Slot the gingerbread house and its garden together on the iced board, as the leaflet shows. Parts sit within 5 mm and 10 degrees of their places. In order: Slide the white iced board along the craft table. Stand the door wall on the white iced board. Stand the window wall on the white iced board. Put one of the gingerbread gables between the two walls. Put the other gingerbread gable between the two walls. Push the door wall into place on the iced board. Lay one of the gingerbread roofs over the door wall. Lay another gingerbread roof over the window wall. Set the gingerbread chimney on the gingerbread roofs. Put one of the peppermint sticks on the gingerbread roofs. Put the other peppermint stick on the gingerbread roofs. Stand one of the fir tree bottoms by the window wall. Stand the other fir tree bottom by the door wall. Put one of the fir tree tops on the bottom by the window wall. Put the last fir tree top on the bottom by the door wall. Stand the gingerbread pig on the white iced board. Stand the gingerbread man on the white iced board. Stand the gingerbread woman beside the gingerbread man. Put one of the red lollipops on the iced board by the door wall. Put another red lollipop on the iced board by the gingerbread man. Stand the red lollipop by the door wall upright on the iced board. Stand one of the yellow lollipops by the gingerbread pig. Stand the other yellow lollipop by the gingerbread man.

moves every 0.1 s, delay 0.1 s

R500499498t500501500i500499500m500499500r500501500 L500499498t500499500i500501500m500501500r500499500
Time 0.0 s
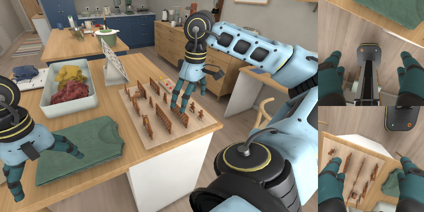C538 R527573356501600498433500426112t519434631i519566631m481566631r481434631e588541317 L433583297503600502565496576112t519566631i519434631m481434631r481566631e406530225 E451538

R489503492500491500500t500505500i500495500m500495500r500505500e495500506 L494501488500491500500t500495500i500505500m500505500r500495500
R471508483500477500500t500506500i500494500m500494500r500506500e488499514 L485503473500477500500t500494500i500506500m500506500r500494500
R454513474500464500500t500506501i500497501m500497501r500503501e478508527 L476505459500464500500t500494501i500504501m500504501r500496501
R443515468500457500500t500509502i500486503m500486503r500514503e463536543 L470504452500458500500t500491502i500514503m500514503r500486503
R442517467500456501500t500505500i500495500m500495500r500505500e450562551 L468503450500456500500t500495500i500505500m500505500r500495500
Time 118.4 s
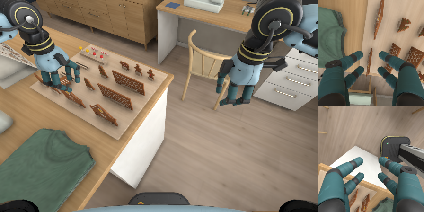C555 R550584321502600499499499400029t518477631i519522631m481522631r481477631e613544278 L419593343503600502534497594029t518523631i519477631m481477631r481522631e384539274 E500555

L458527529502512501500
L470531520
L483524511
hold
hold
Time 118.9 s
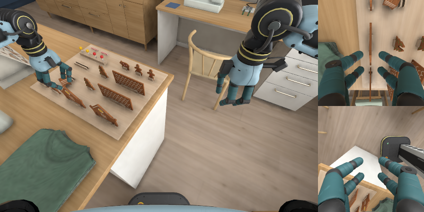C555 R550585321502600499499499400029t518477631i519522631m481522631r481477631e613544278 L403605354503600501548497588029t518523631i519477631m481477631r481522631e388543279 E500555

hold
hold
hold
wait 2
L500499498
hold
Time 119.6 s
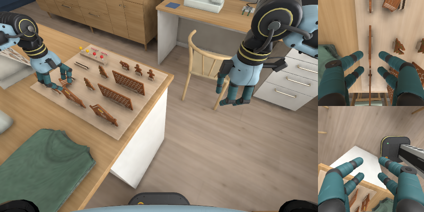C555 R550585321502600499499499400029t518477631i519522631m481522631r481477631e613544278 L402606355503600503548496588029t518523631i519477631m481477631r481522631e388544280 E500555

hold
L500499499
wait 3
L500509498t500497499i500505498m500505498r500497499
L499519498t500492498i500513496m500513496r500488497
L499526497t500495500i500505500m500505500r500496500
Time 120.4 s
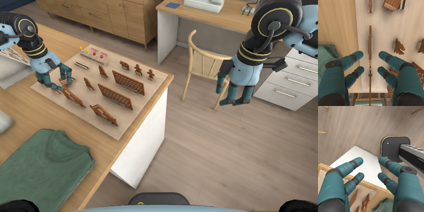C555 R550585321502600499499499400029t518477631i519522631m481522631r481477631e613544278 L402606355503600503548496588028t518522631i519478631m481478631r481522631e387544280 E500555

L499527498t500497501i500503501m500503501r500497501
L499524498t500498500i500502500m500502500r500497500
L499520498t500489496i500516494m500516494r500484494
L500512498t500496499i500505499m500505499r500495499
Lt500492497i500511496m500511496r500490496
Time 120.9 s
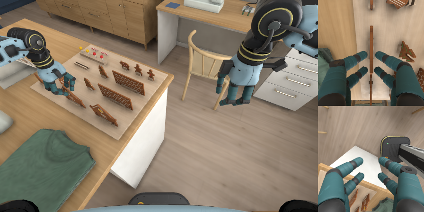C555 R550585321502600499499499400029t518477631i519522631m481522631r481477631e613544278 L401617354503600502548496588010t518514630i519488629m481488629r481512629e388547280 E500555

Lt500506502i500492503m500492503r500507503
Lt500502501i500498501m500498501r500501501
L500501499t500494498i500510496m500511496r500489496
Lt500484492i500524487m500524487r500476487
Lt500483492i500526485m500526485r500474485
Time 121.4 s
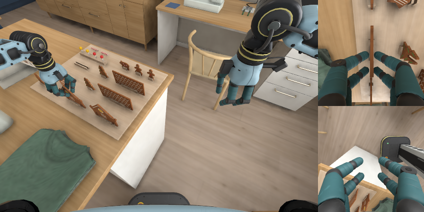C555 R550585321502600499499499400029t518477631i519522631m481522631r481477631e613544278 L401619354503600503548496588006t518512630i519490629m481490629r481511630e388548280 E500555

L501497499i500523486r500475485
L501488498
L501477498
L500462498
L501450498
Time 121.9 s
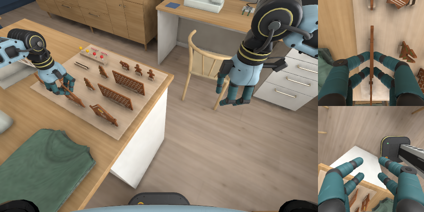C555 R550585321502600499499499400029t518477631i519522631m481522631r481477631e613544278 L401616354503600503548496588000t518509628i519493628m481493629r481509629e387547280 E500555

L501441499
L503437499e504478501
L508440496499499500500e505478502
L514448490499497501500
L527462481499492500500
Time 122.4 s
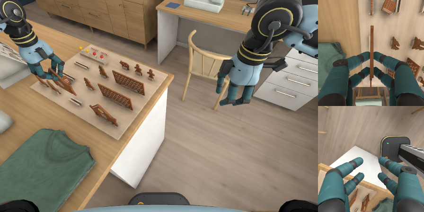C555 R550584321502600499499499400029t518477631i519522631m481522631r481477631e613544278 L402593354503600503548496588000t518509628i519493628m481493629r481509629e387539278 E500555

L538476472499488500500
L547487465499485500500
L552494460499483500500
L555497458499483500500
L557498457499483499500
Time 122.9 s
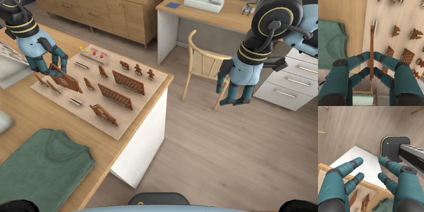C555 R550584321502600499499499400029t518477631i519522631m481522631r481477631e613544278 L417582343502600503533496594000t518509628i519493628m481493629r481509629e385536274 E500555

L558498457499483499500e502492500
L558499457499483499500
L557499457499482499500
L554499459499483499500
L539499470499488499500
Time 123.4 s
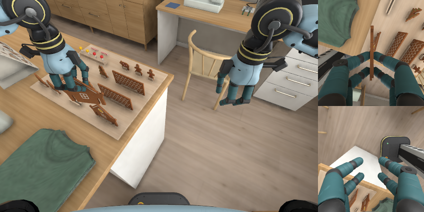C555 R550585321502600499499499400029t518477631i519522631m481522631r481477631e613544278 L441582326501600504509496600000t518509628i519493628m481493629r481509629e385533273 E500555

hold
hold
hold
hold
hold
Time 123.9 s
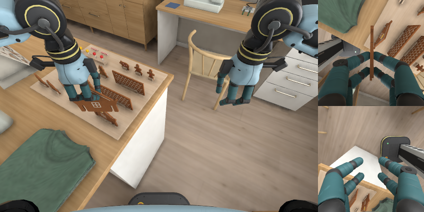C555 R550585322502600499499499400029t518477631i519522631m481522631r481477631e613544278 L451582319501600503498497600000t518509628i519493628m481493629r481509629e387532276 E500555

B500501503
B498504513
B495508528
B493512542
B491516554
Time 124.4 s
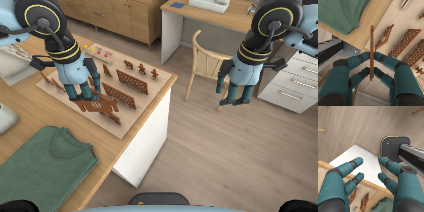C555 R549585321502600499499499400029t518477631i519522631m481522631r481477631e612544278 L450582319501600503498497600000t518509628i519493628m481493629r481509629e386532275 E500555

B490518563
B488520570
B487521574
B487521574
B488520571
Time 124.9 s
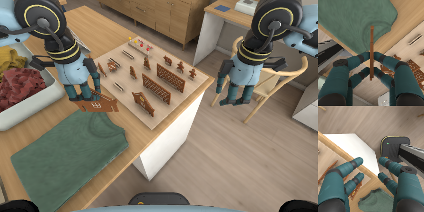C555 R550585321502600499499499400029t518477631i519522631m481522631r481477631e613544278 L451582319501600503498497600000t518509628i519493628m481493629r481509629e387532275 E500555

B489519566
B491516557
B493513545
B495509532
B497505518
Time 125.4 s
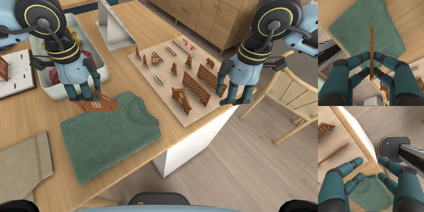C555 R550584322503600499499499400029t518477631i519522631m481522631r481477631e614544279 L451582319502600503498497600000t518509628i519493628m481493629r481509629e388532276 E500555

hold
hold
hold
hold
hold
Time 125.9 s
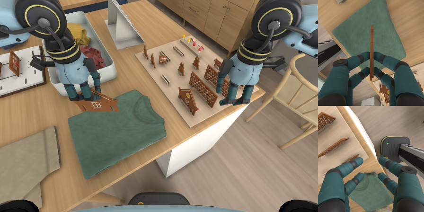C555 R550585322502600499499499400029t518477631i519522631m481522631r481477631e613544278 L451582319501600503498497600000t518509628i519493628m481493629r481509629e387532275 E500555

R490507513500515500500
R482515528500530500500
R476522539500542500500
R474524542501546500500
R474524542501547500500
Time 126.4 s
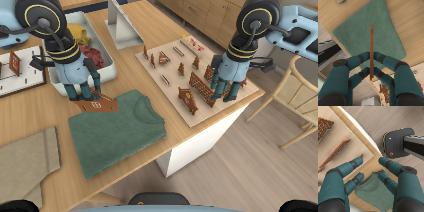C555 R546588329502600498472499404029t518477631i519522631m481522631r481477631e608545285 L451582319501600503498497600000t518509628i519493628m481493629r481509629e387532276 E500555

R473524541502546500500
R473525539502545500500
R474527537502541500500
R480530529502528500500
R486531521502515500500
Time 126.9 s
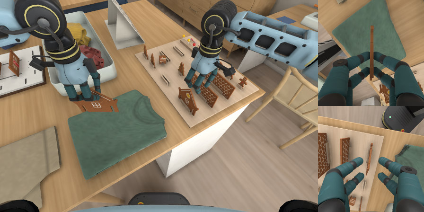C555 R537599345501600497419499441029t518477631i519522631m481522631r481477631e594548296 L451582319501600503498497600000t518509628i519493628m481493629r481509629e387532275 E500555

R493522511
R497512504
Lt500487494i500522487m500524485r500475485
hold
hold
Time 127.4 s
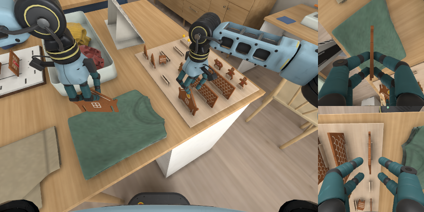C555 R533607351501600498412500452029t518477631i519522631m481522631r481477631e588551299 L451582319501600503498497600000t518509628i519493628m481493629r481509629e387532275 E500555

hold
R502509499t500501500i500497499m500497500r500504499
R503519500t500507498i500488496m500489497r500512496
R503527500t500504500i500495500m500496500r500505500
R503527500500500501500t500504501m500496501r500503501
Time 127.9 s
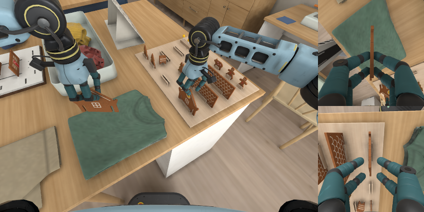C555 R534611351501600498412500452020t518481630i519517629m481517630r481483629e589553298 L451582319501600503498497600000t518509629i519493628m481493629r481509629e387532275 E500555

R503525499t500502501i500500502r500500502
R502520499t500502500i500497500m500497500r500503500
R502513499t500509497i500485495m500486495r500514495
Rt500504500i500496500m500495500r500505500
Rt500503501i500498501m500497501
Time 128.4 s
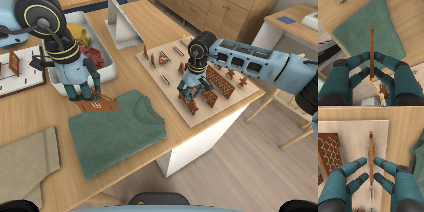C555 R534620351500600498412499452007t518487630i519510629m481510629r481490629e588557298 L451582319501600503498497600000t518509629i519493628m481493629r481509629e387532275 E500555

Rt500501502i500505502m500505502r500496502
Rt500503501
Rt500505500m500503500
Rt500506500r500498500
Ri500499500m500499500r500501500
Rt500508496i500486495m500486495r500514495
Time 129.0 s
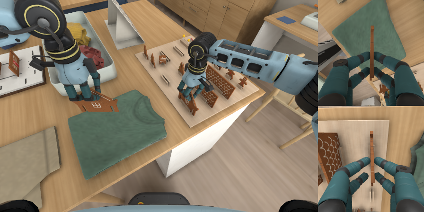C555 R534621351500600498412499452005t518492631i519514631m481514631r481486631e589557298 L451582319501600503498497600000t518509629i519493628m481493629r481509629e387532275 E500555

Rt500514491i500475487m500474487r500526487
Rt500519488i500469482m500469482r500530482
R500498499t500519488i500472483m500473483r500524485
R500490498i500473484m500473484
R500479498e499488502
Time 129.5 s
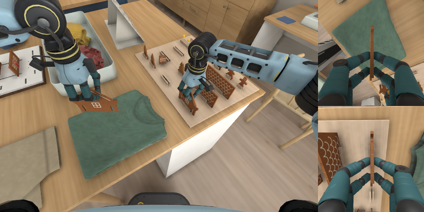C555 R534621351500600498412499452000t518494630i519510630m481510630r481494629e589557298 L451582319501600503498497600000t518509629i519493628m481493629r481509629e387532275 E500555

R501467498t500518489
R503459495500498500500
R509455485500488500500
R516455474500476500500
R524460463500464500500
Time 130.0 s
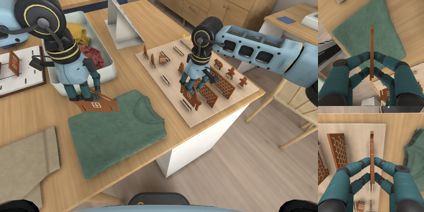C555 R535608350500600498414499448000t518494630i519510630m481509630r481493629e591551297 L451582319501600503498497600000t518509629i519493628m481493629r481509629e387532275 E500555

R527465456499457499500
R529468452499454499500
R529469450499452499500
R529468450499452500500
R527469453499454499500
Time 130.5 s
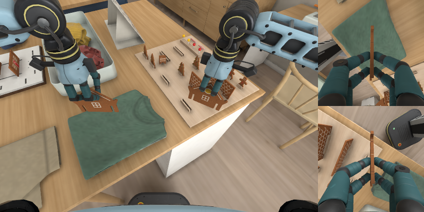C555 R544592334501600500457501410000t518494630i519510630m481509630r481493629e606546287 L451582319501600503498497600000t518509629i519493628m481493629r481509629e387532275 E500555

R519478466499467499500
hold
hold
hold
hold
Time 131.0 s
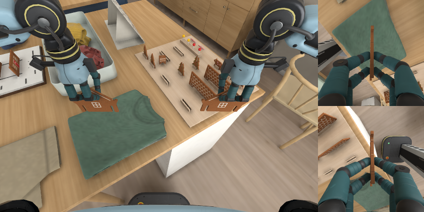C555 R550584322502600501499501400000t518494630i519510630m481509630r481493629e613544278 L451582319501600503498497600000t518509629i519493628m481493629r481509629e387532276 E500555

R500499498499500500500
hold
hold
hold
hold
